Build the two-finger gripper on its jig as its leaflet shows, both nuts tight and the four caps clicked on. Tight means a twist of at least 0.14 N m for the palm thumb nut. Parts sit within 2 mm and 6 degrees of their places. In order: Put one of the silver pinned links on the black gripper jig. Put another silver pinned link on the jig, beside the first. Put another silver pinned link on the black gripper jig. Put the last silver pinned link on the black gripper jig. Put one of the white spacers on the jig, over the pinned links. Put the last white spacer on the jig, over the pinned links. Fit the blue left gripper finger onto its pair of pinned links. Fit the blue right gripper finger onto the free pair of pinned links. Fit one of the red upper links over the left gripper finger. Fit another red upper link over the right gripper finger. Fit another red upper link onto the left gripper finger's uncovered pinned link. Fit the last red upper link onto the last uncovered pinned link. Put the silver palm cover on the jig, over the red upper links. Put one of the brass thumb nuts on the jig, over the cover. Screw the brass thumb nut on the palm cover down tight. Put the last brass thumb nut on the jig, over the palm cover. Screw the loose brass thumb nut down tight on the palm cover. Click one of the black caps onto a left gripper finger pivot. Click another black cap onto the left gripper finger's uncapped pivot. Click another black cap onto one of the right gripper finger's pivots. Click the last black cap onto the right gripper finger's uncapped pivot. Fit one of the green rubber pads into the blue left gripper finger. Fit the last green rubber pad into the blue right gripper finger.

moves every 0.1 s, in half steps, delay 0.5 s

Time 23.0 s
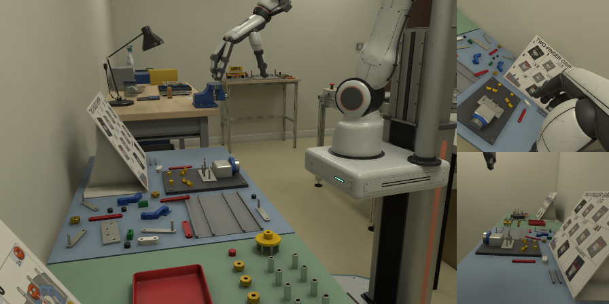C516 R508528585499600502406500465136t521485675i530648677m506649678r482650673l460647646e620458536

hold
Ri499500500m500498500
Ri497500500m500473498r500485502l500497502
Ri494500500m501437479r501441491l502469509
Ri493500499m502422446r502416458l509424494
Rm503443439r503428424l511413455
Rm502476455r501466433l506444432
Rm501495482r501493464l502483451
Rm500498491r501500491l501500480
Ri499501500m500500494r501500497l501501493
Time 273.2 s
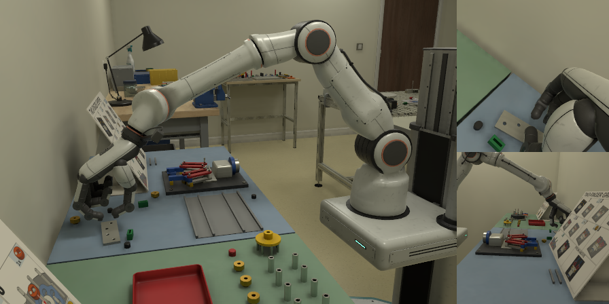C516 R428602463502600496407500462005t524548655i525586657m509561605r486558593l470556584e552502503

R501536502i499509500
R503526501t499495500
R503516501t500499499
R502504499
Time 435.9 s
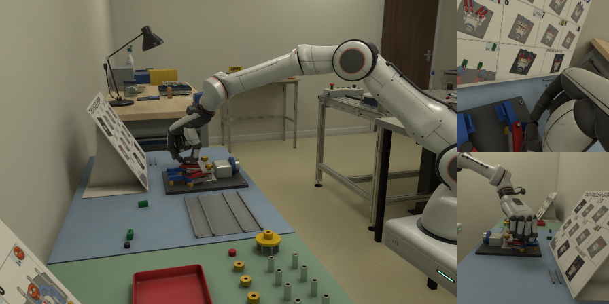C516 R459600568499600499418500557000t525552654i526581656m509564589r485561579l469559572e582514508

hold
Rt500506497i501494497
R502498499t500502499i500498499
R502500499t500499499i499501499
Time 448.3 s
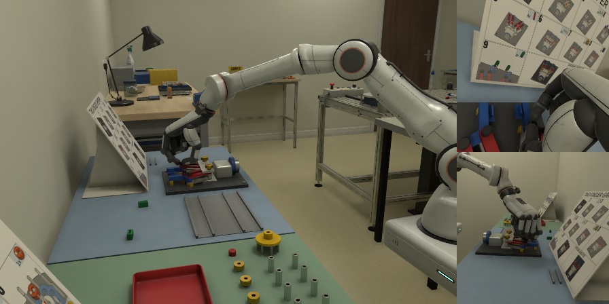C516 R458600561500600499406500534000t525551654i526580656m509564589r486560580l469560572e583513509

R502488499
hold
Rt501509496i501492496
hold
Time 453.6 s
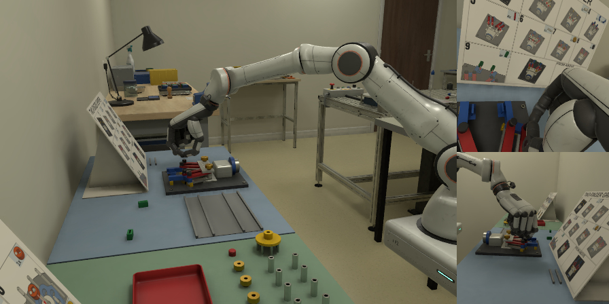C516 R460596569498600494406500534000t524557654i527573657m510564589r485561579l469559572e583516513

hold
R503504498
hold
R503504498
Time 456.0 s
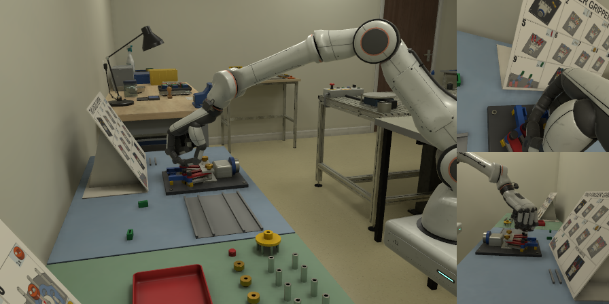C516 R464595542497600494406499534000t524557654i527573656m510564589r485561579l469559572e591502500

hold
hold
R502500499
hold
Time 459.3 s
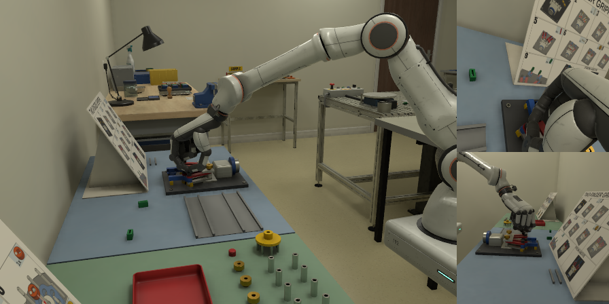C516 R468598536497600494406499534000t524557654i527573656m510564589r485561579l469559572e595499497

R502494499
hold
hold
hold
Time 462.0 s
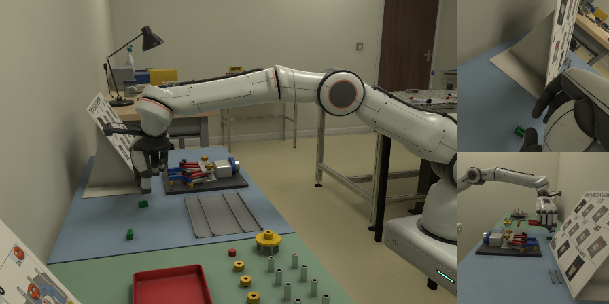C516 R440600504497600499461500592008t524545654i525588656m509562605r486557594l470556585e564529477

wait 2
R505512497500502500500
R508526495500504500500
R507536496
R504534500
R506526501
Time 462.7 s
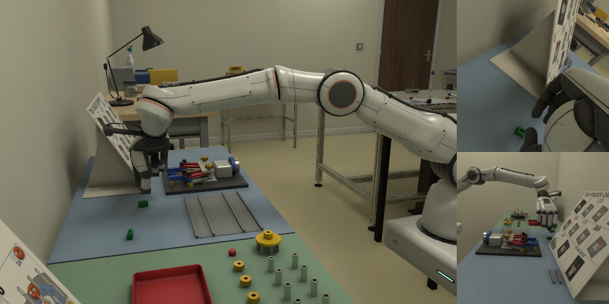C516 R440601505497600499461500592008t524545654i525588656m509562605r486557594l470556585e564529477

R506516501
R503504501
hold
hold
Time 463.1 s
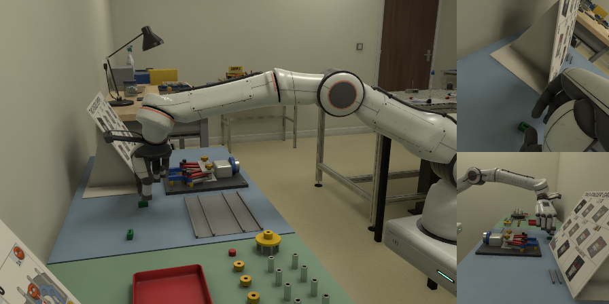C516 R441606504497600499462500593008t524545654i525588656m509562605r486557594l470556585e564530477

Rt500503500i500497500
Rt500505500i500495500
hold
Ri501495500
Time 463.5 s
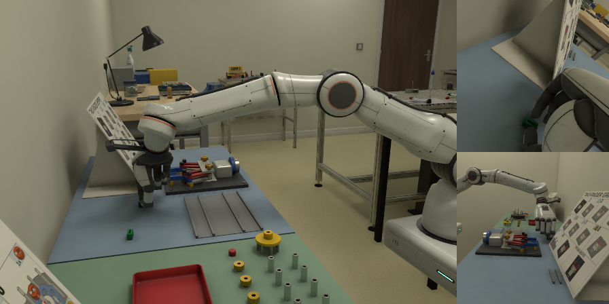C516 R441610504497600499462500593008t524545654i525588656m509562605r486557594l470556585e564530477

Rt500502500i501495500
Rt500502500i501495500
Rt500503500i500495500
Rt500500499i500498499
Rt501504498i501496497m500500497r500501497l500500497
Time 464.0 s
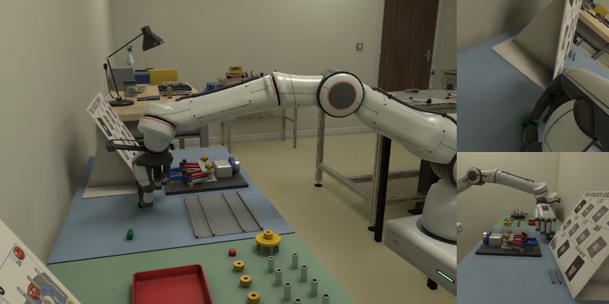C516 R441610504497600499462500593001t524550654i525583657m509562605r486557594l470556585e564530477

Rt501507496i501493495m500499495r500500496l501500496
Ri501493496r500500496
R503490501t501509496i501492496m500500495r500500496l501501496
R503482501t501508497m500500495r500500496
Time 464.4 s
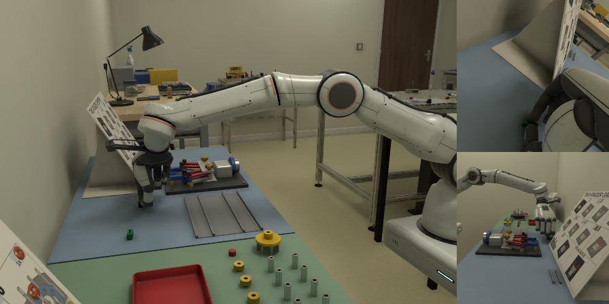C516 R441610504497600499462500593000t524551655i526580658m509562605r486557594l470556585e564530477

R503470505r500501496l501501497
R504464514501502502500m500500496r500501496l500501497
R514462541503506501500m500500496r500501496l500501497
R527466568502510499500
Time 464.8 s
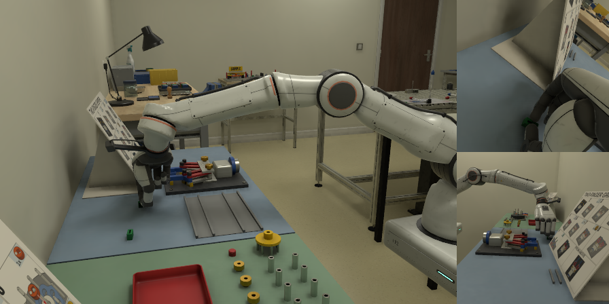C516 R442610504497600499462500593000t525551654i526579656m509561601r486557590l470556581e564530477

R532472591500512500500m500501496r499501496l500501497
R533474600503514501500
R536476598503514501500
R536476591504514500500m500502498r500502498l500501499
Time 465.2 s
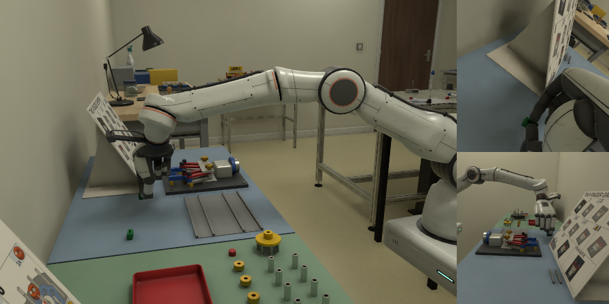C516 R442604507497600500464499593000t525551654i526579656m509561595r486558585l470558577e565528477

R535484573504512500500
R527492549503508501500
R519498533
R513502520502504499500
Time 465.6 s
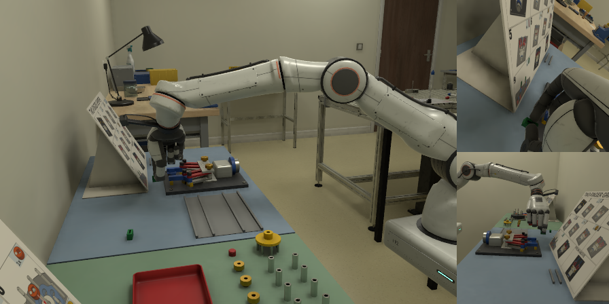C516 R449598526497600501473498596000t525551654i526579656m509562591r486559581l469559573e568523484

R508504509
R504506502
hold
hold
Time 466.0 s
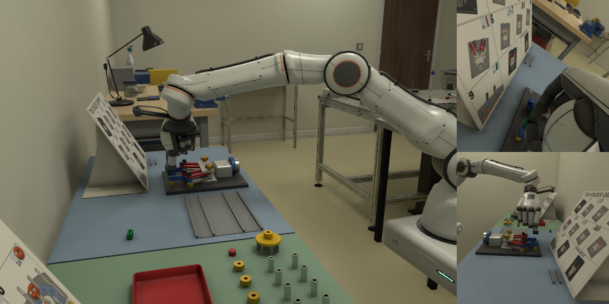C516 R456595542496600503480497598000t525551654i526579656m509564589r486560579l469560573e572519490

hold
hold
hold
R503498498
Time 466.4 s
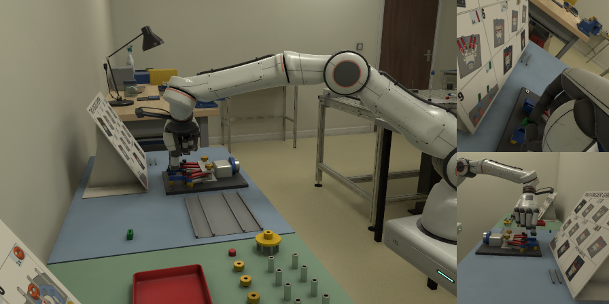C516 R456597543497600503481496598000t525551654i526579656m509564589r486560579l469560573e571520491

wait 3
R503502501500496500500
R503506501497492499500
R503508501494492499500
R503506498497492499500
R503504498
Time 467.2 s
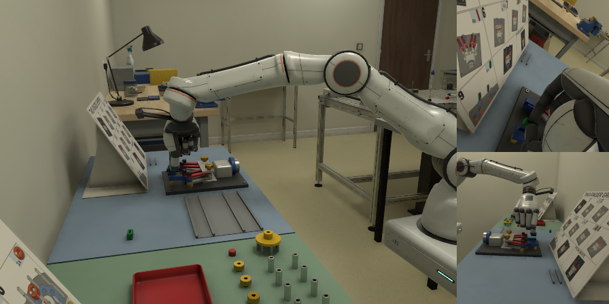C516 R456597543497600503481496598000t525551654i526579656m509564589r486560579l469560573e571519490

hold
R502498499498500501500
hold
R503496501
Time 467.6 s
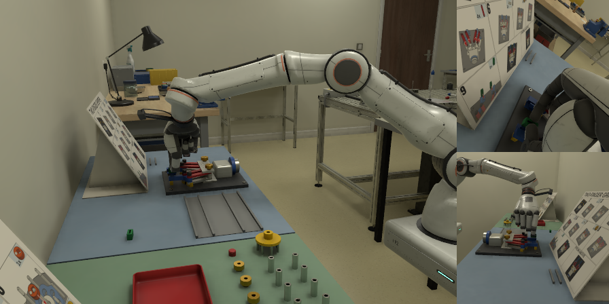C516 R457599543498600501475499597000t525551654i526579656m509564589r486560579l469560573e572519491

hold
R503500501
R501502502
R502504503
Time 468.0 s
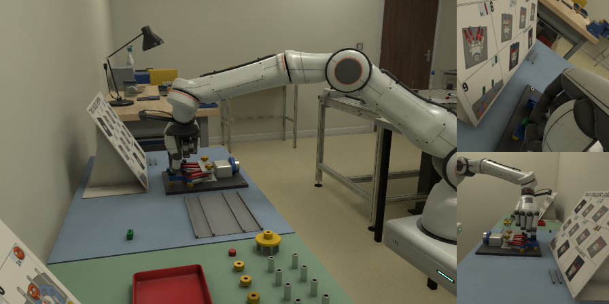C516 R457599543497600500475499597000t525551654i526579656m509564589r486560579l469560573e573518491

hold
R504502500
hold
R503502498
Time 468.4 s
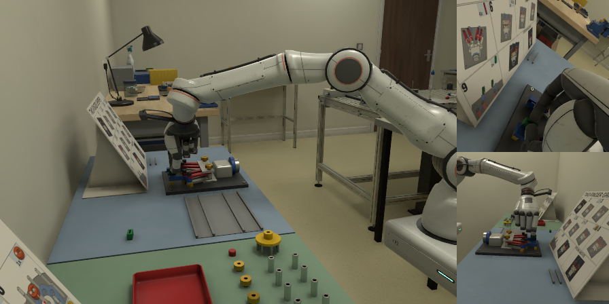C516 R457600543497600500475499597000t525551654i526579656m509564589r486560579l469560573e573518492

R502504496
R502504499
hold
R503498501
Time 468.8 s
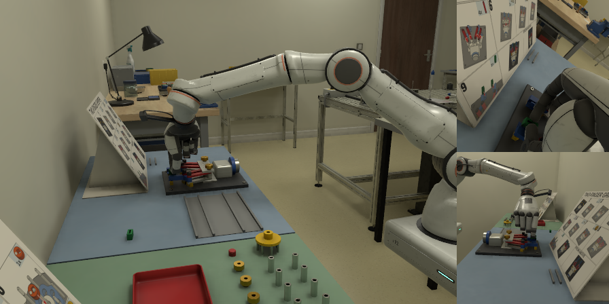C516 R457600543497600500475499597000t525551654i526579656m509564589r486560579l469560573e573518492

R504500500
hold
R502502499
hold
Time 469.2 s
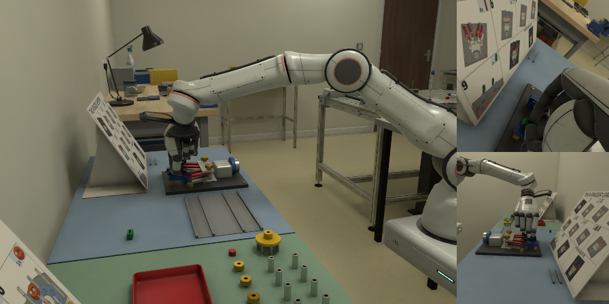C516 R457601543497600500475499597000t525551654i526579656m509564589r486560579l469560573e572518492

hold
hold
Rt500506497i501494497
Rt500502499i500498499
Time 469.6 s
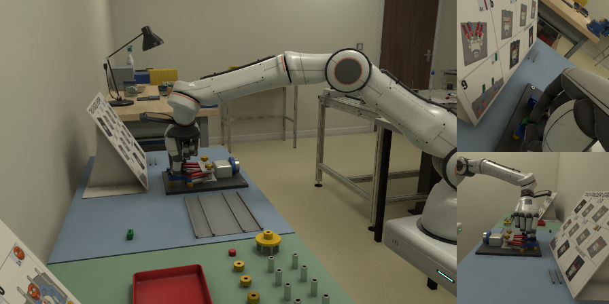C516 R457601543497600500475499597000t525551654i526579656m509564589r486560579l469560573e573518492

Rt500499500i500501500
Rt500498500
Rt500498500i500502500
Rt500497500i500503500
hold
Rt500499500i499504500m500499505r500498503l500499502
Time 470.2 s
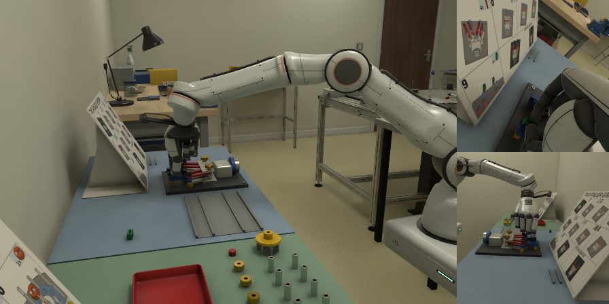C516 R457602543497600500475499597000t525551654i526579656m509564589r486560579l469560573e572519492

Rm500499508r500497509l501497507
Rm500499508r500500507l500498505
R503496501m499500509r500499504l501498507
R503482501m500500504r500500503l500500504
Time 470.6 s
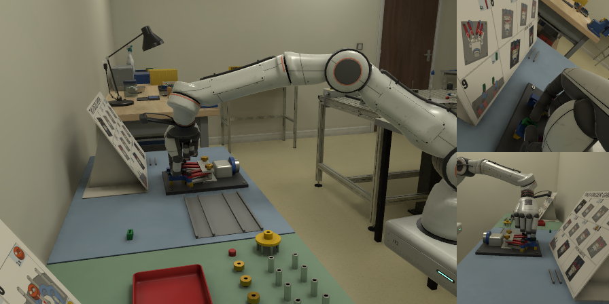C516 R457602543497600500475499597004t525548654i526582657m509564589r486560579l469560573e572519492

R501468494500498500500t500500501m500500503r500501504l501500502
R494458475500488500500m500500503r500501505l501500502
R485462455500476500500r500500503
R480474435500466500500m500500503r500499502
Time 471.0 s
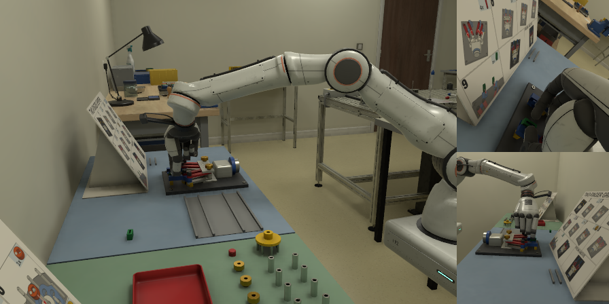C516 R457602543497600500475499597005t525548654i525586657m509563597r486559587l469557578e572518492

R474494419500458500500m500500503r500499502l500499501
R474502410501454502500l500499501
R473504406499452503500r500499501l500499501
R478502405498452501500l501500501
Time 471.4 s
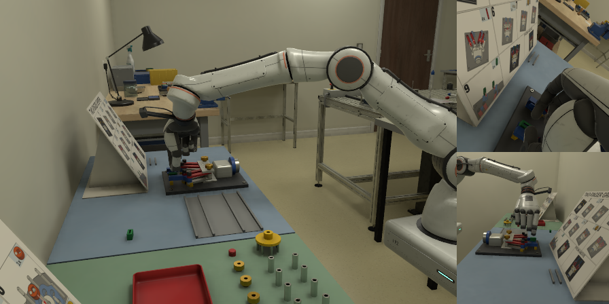C516 R456596541498600500471499596005t525548655i525586657m509563601r486559591l469557582e574517491

R479504404498454501500
R483504406497454502500
R488504406497452502500
R491502408497452502500
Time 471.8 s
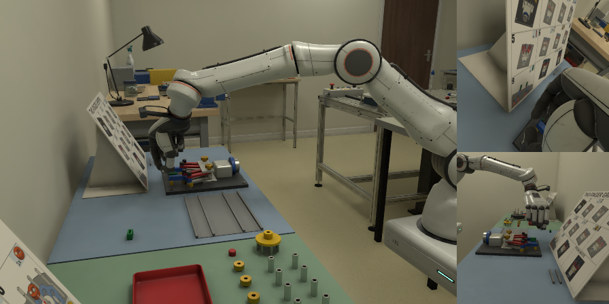C516 R449594522498600500440499580005t525548655i525586657m509562605r486558594l469556584e577512485

R491502408497454502500
R491502408496454500500
R493504403496454500500
R497506402496454500500
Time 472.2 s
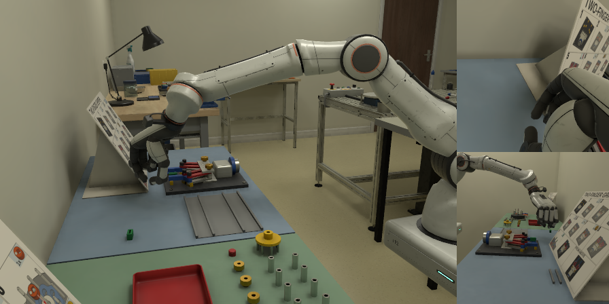C516 R444595501499600499415499553005t525548655i525586657m509562605r486557594l470556584e578510481

R503508408497456502500
R505510426497466502500
R504512447497476499500
R503512472497486499500
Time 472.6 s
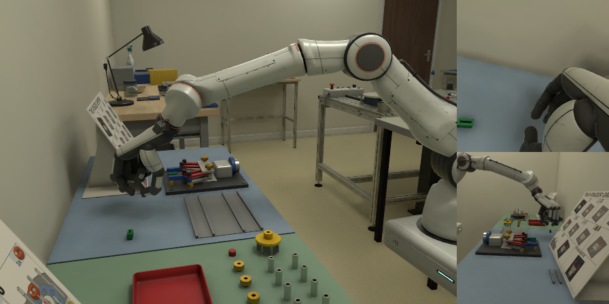C516 R441596480500600499402500519005t525548655i525586657m509562605r486557594l470556584e577511478

R504510488496494500500
R503504498
hold
hold
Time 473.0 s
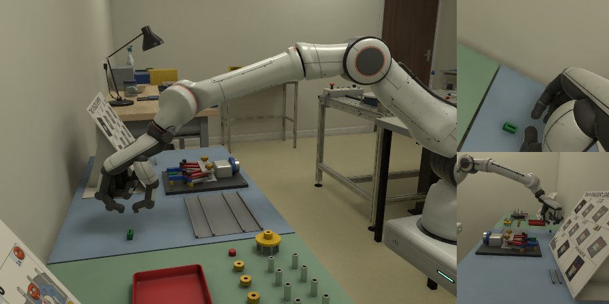C516 R441599461500600499400500490005t525548655i525586657m509562605r486557594l470556584e576513475

hold
hold
R501500502
hold
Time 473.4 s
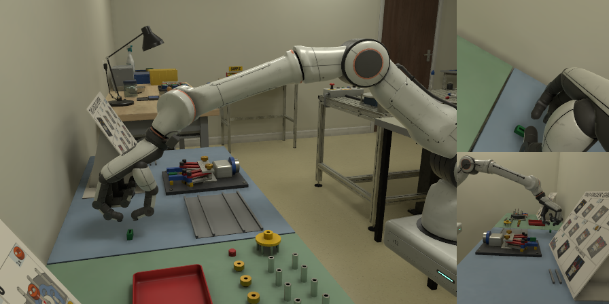C516 R441601458500600497401500486005t525548655i525586657m509562605r486557594l470556584e575513475

hold
hold
R504512502t500498500i500502500
R506526501500498500500
R504536500i500501500
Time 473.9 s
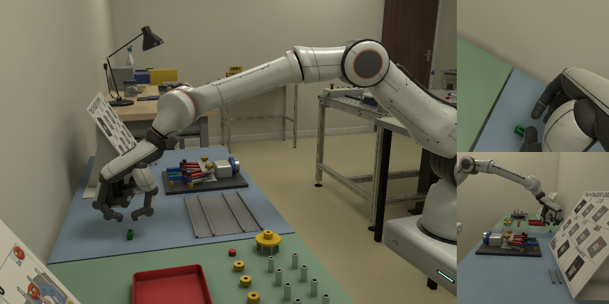C516 R441601459500600497401500486005t525548655i525586657m509562605r486557594l470556584e575513475

R503534501
R503524501
R503512501
hold
hold
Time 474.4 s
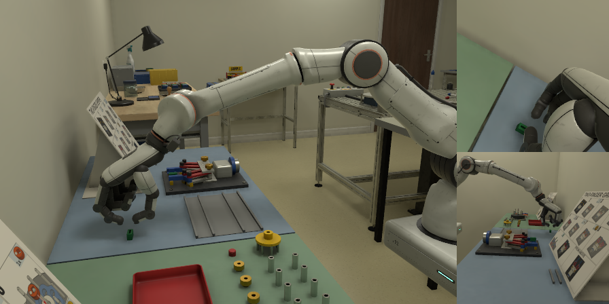C516 R441604459500600497401500485007t525546655i525587657m509562605r486557594l470556584e575514475

R500498500
hold
Rt500504500i500497500
R503498501t500506500i501495500
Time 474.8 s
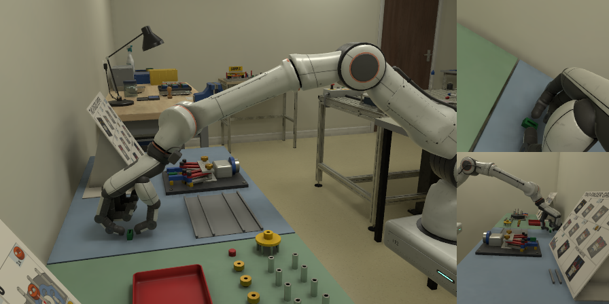C516 R442610459500600497401500485008t525546655i525588657m509562605r486557594l470556584e574515475

Ri501495500
Ri501495500
Rt500503500i500495500
Rt500498499i500499499
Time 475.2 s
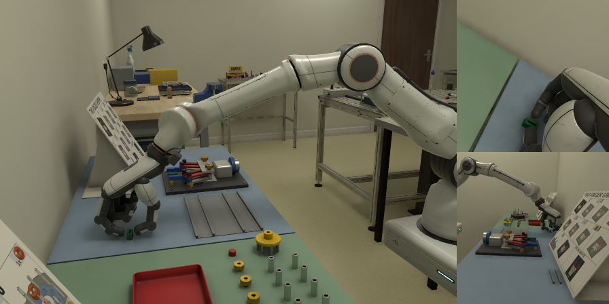C516 R441610459500600497401500485008t525546655i525588657m509562605r486557594l470556584e574515475

Rt500502498i500497498m500499498r500500498l500500499
Rt501505496i501494496m500499495r500500496l500500496
Rt501508496i501493496r500500496l501500496
R502490499m500500495r500500496l501501496
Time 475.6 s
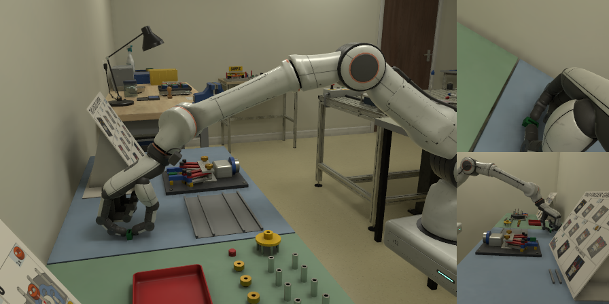C516 R441610459500600497401500485000t525551655i526583657m509562605r486557594l470556584e574515475

R503482501t501508497i501493497m500500495r500500496l501501496
R500468507500504500500r500500496
R498462520500508500500m500500496r500501496l500501497
R498466546501520502500t501508497m500500496r499501496l500501497
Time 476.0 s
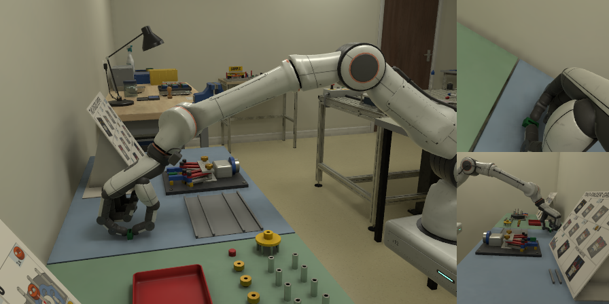C516 R441610459500600497401500485000t525551654i526580656m509562603r486557592l470556583e574515475

R497476573501534502500
R496486590500540500500m500500496r499501496l500501497
R499490598500544500500
R501492602503546501500m500501497r500502498l500501498
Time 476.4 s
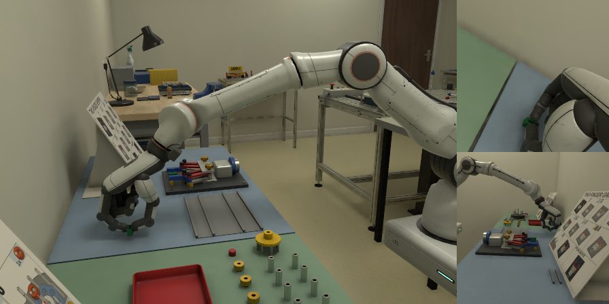C516 R441607459500600497401500486000t525552654i526580656m509562597r486557587l470557578e574514476

R502492603504546502500
R503490602503544501500m500502498r500502499
R505488604503544501500
R509490603504544500500r499502499
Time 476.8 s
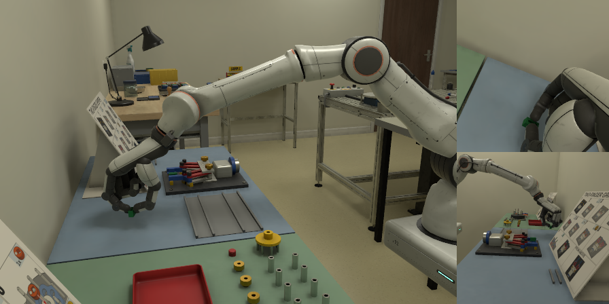C516 R440601474499600496400499508000t525552654i526580656m509562593r486558583l469558575e577512478

R512490601504546500500
R516488599504546500500
R517486598504546500500
R521490596504546500500
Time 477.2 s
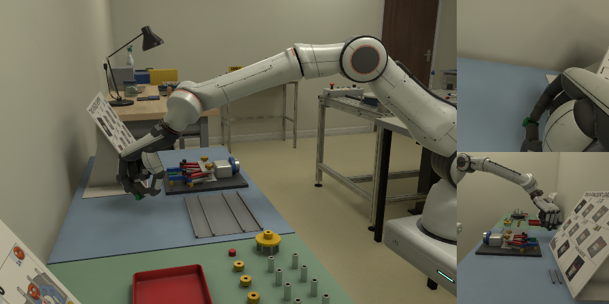C516 R441599500497600497411499546000t525552654i526580656m509563589r486560580l469559573e577512484

R525490598504546500500
R526490597504544500500
R527492594503544498500
R524498579503538498500
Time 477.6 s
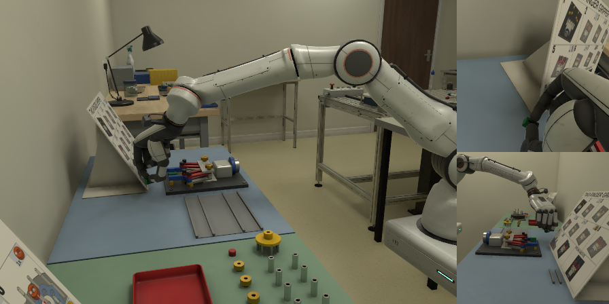C516 R443597519496600498429498570000t525552654i526580656m509564589r485561580l469559573e575514487

R522502560503528498500
R516502540502518499500
R511504524502512499500
R506506510502508499500
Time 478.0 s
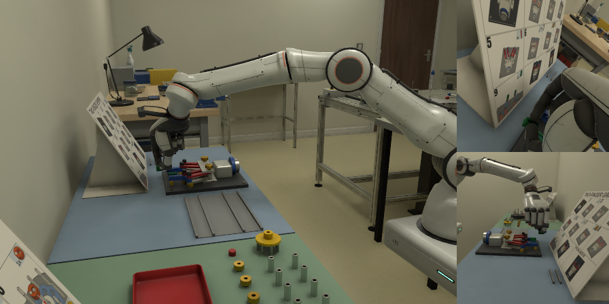C516 R448595541495600501456497590000t525552654i526580656m509564589r485561580l469559573e572519492

R502508503
R503504501
hold
hold
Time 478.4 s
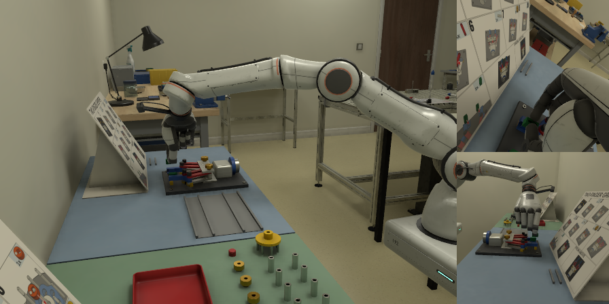C516 R453595556496600503479497598000t525552654i526580656m509564589r485561580l469559573e568526496

hold
hold
hold
hold
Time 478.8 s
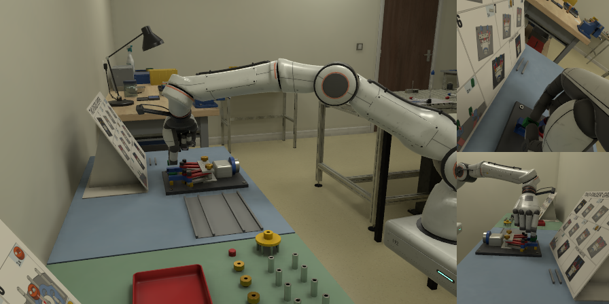C516 R453597557497600503481496598000t525552654i526580656m509564589r485561580l469559573e568527497

R503496498
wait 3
R501508497500498500500
R501518494500496500500
R502514496
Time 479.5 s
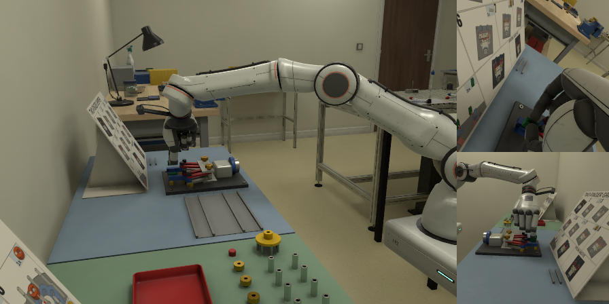C516 R454597557497600503481496598000t525552654i526580656m509564589r485561580l469559573e568526497

R502500499501498502500
hold
hold
R502500499
R500500500500502500500
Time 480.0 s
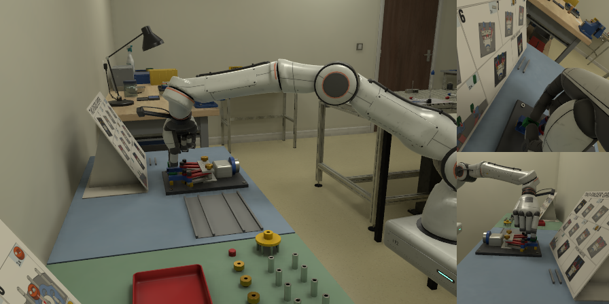C516 R453599556497600503479496598000t525552654i526580656m509564589r485561580l469559573e568526496

R500502500
hold
R504500500
R506502498
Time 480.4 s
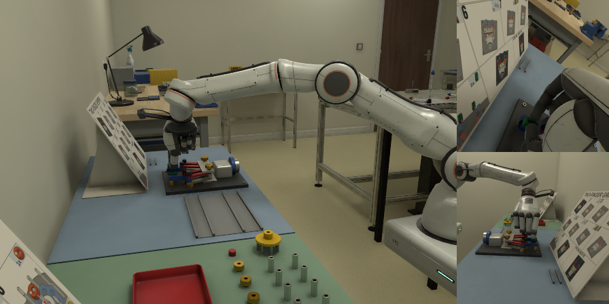C516 R453600556496600504479496598000t525552654i526580656m509564589r485561580l469559573e568526496

R503502498
R501500497
hold
R500496500
